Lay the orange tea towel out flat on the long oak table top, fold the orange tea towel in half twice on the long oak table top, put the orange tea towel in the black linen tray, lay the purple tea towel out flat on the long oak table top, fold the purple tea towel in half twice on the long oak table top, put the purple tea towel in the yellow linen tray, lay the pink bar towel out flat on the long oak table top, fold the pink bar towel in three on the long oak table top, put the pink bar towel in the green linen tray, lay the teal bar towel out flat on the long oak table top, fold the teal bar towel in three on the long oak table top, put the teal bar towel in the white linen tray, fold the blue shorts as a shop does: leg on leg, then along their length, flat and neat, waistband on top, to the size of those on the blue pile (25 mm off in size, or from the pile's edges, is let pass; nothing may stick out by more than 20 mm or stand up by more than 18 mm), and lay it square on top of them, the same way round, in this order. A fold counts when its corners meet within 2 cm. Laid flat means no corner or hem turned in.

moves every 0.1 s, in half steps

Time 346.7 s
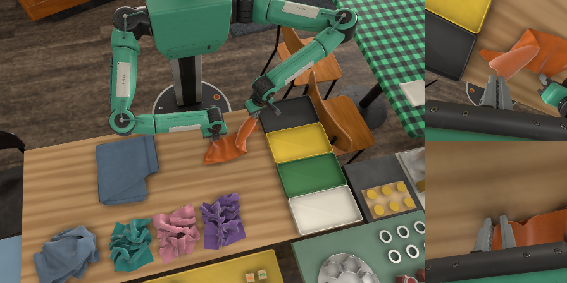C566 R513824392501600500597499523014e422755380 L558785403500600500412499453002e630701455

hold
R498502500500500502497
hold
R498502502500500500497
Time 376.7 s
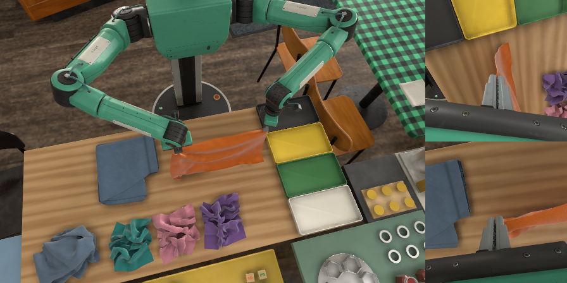C566 R475774362495598520597500523002e391701383 L566774383497599487480486403002e631701456

R490534541490500497500e481504506 L490532541490500503500
R490538541490500497500e481510506 L490536541490500503500
R488540543490500497500e481512504 L488538543490500503500e514516521
R488538543490500497500e483512504 L488538543490500501500
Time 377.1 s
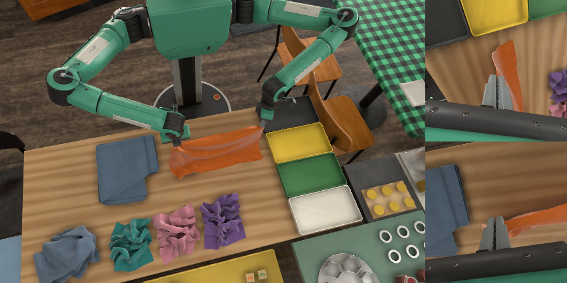C566 R472782371497599512597500523002e387702385 L564782391495598479481479404002e635705462

R488538543490500497500e488510503 L488538541490500501500
R490540539492500497500 L490542537490500503500
R493540533494500497500 L493542533490500503500
R493544529494500499500 L493544533490500501500
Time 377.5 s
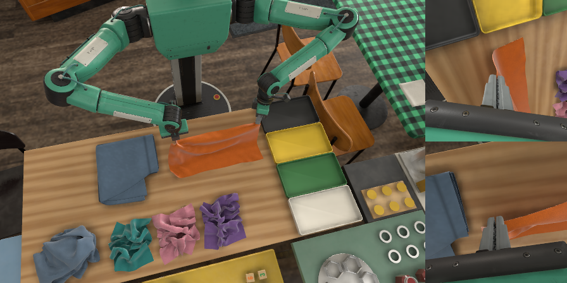C566 R471791379499600506597500523002e384705385 L562791399494596472481471406002e637710466

R493542529494500499500 L493542533490500501500
R493542531494500497500 L491540533490500503500
R493542533494500497500 L490540535490500503500
R491542533494500497500 L490540535490500501500e512548521
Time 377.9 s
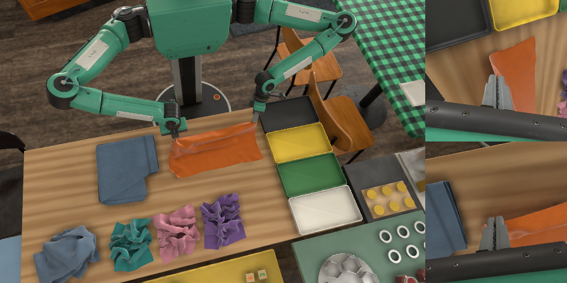C566 R469801385500600502597500523002e384709384 L561801406492593465482464409002e640717470

R490542535494500499500e498514496 L491540533490500501500e510550523
R493538533 L491538531492500501500
R495534530 L493534531492500501500e506548525
R493534527 L491532529494500501500e507554529
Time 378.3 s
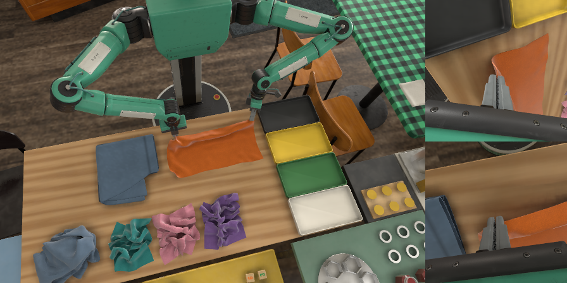C566 R468809392500600499597501523002e385713383 L559809413492591459482458411002e641728475

R491536527 L491536529494500501500e503552526
R491536529 L493536527494500501500e501550526
R493534529 L493534527494500501500e501546528
R491536531 L493536529e499544526
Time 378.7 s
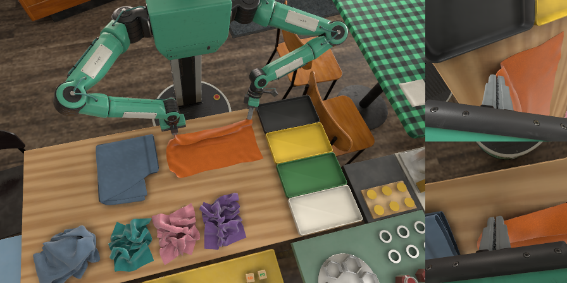C566 R466817398500600499597500523002e386718382 L558817418491589455482454413002e642739481

R491532529 L493532529e498538522
R494522520 L494520520498500500500
hold
hold
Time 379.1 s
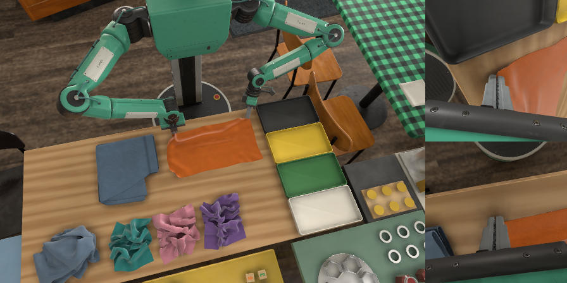C566 R465822402500600499597501523002e387722382 L557822422490588454483453414002e642744485

hold
hold
R498508504500498498500
R495516508
R495514506
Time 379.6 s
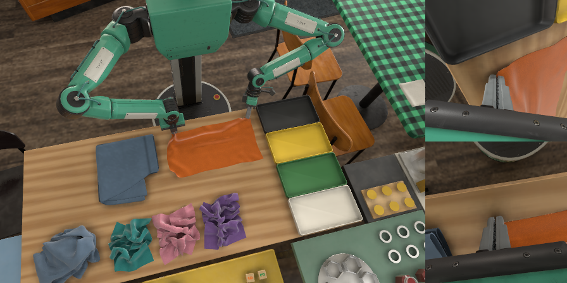C566 R465824402500600500597500524002e387723382 L557822422490588454483453413002e642744485

hold
R498500502
hold
R498500502500500500540 L500498502500500500514
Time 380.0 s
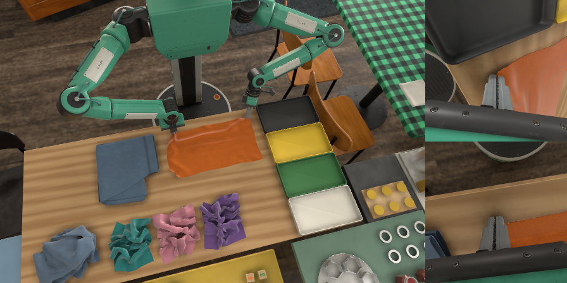C566 R465824402500600499597500524006e387724382 L557822422490588454483453413006e642744485

R492498503 L500498504500500500512
R483498504 L499498506
R480498504e477506510 L501498506
R481498504e473510511 L501498506
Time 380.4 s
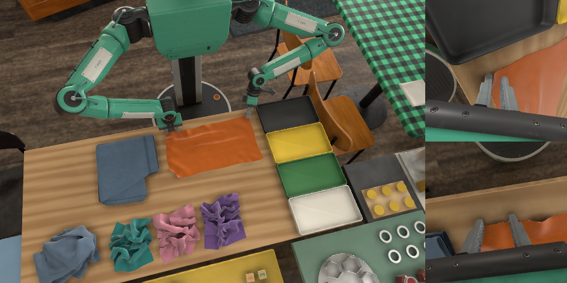C566 R462824403500600499597500524042e383724383 L557822423490588454483453413014e642744486

R481498504e473516513 L501498508
R481498504e473514513
Re481510508 L500498504
hold
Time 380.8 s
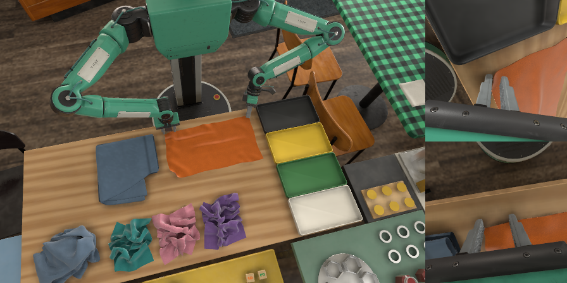C566 R459824403501600500597500523042e378726386 L557822424490588454483453413014e642743486

R500500502
hold
R498498502500500500514 L500498504502500500540
R498490502 L501492512508500497540
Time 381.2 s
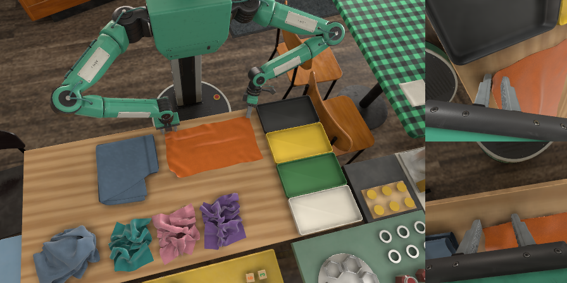C566 R459824403500600500597500523056e378727386 L558822424491589455483454413028e642743487

R500480502 L504484519515500495539
R500474502 L506480521519500496500
R500474500 L506482521519502494500
R503474490 L501480508519512492500
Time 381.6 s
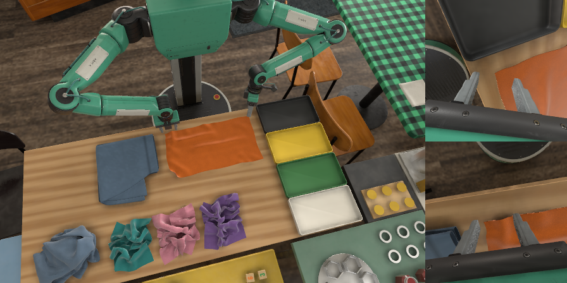C566 R459819403500600500597500524056e377724387 L559818428494594467479467408056e643740485

R506474482 L497478494517522492500
R506474478 L497478486517526494500
R506472480 L497478488517528494500
R508472481 L497476488517528492500
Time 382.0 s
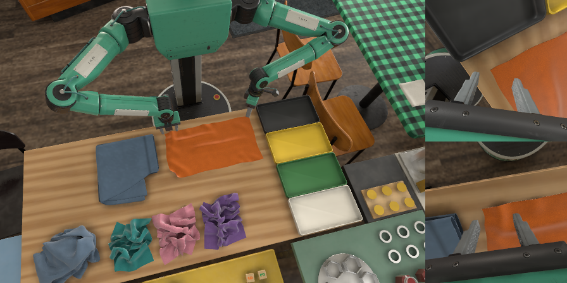C566 R461813398501600500597500523056e377720387 L559813425494598481460480411056e642736478

R510472481 L497476488517528492500e489474453
R508472481 L495478487517528492500
R508470481e506478499 L495478487517528492500
R510468479 L497478488517528492500
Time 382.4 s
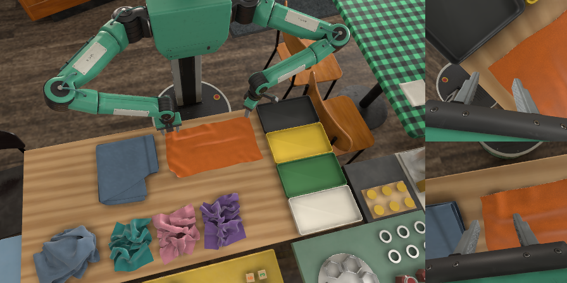C566 R463807394500600500597500523056e377716387 L558809422498600495441494420056e639731469

R510470479 L500478484515528493500
R513478475 L499480474509528495500
R513482467 L496482463502530496500
R516486463 L494486459500532500500
